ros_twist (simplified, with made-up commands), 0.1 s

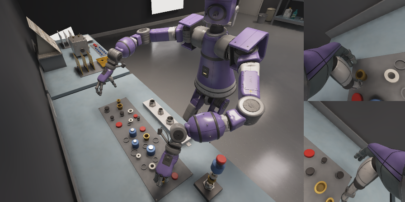R 590 -300 163, 0 0 -100, 98 18 0, 96, tips 15 -12 123, 23 106 124, 6 106 125, -10 40 66. L 598 309 62, 0 1 -100, -88 -47 0, 46, tips 15 -16 124, 24 -77 125, 6 -77 125, -10 -40 66. Base. Camera 814 573 789, -41 -64 -65, -83 55 -2

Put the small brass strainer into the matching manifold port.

right_twist: {linear: {x: 0.000, y: 0.000, z: 0.000}, angular: {x: 0.00, y: 0.00, z: 0.00}}
right_gripper: {position: 0.096}
right_thumb: {thumb_x: 0.000, thumb_y: 0.000, thumb_z: 0.000}
right_index: {index_x: 0.000, index_y: 0.000, index_z: 0.000}
right_middle: {middle_x: 0.000, middle_y: 0.000, middle_z: 0.000}
right_ring: {ring_x: 0.000, ring_y: 0.000, ring_z: 0.000}
left_twist: {linear: {x: 0.003, y: 0.002, z: -0.012}, angular: {x: 0.00, y: 0.01, z: 0.10}}
left_gripper: {position: 0.046}
left_thumb: {thumb_x: 0.000, thumb_y: 0.000, thumb_z: 0.000}
left_index: {index_x: 0.000, index_y: 0.000, index_z: 0.000}
left_middle: {middle_x: 0.000, middle_y: 0.000, middle_z: 0.000}
left_ring: {ring_x: 0.000, ring_y: 0.000, ring_z: 0.000}
cmd_vel: {linear: {x: 0.000, y: 0.000}, angular: {z: 0.00}}
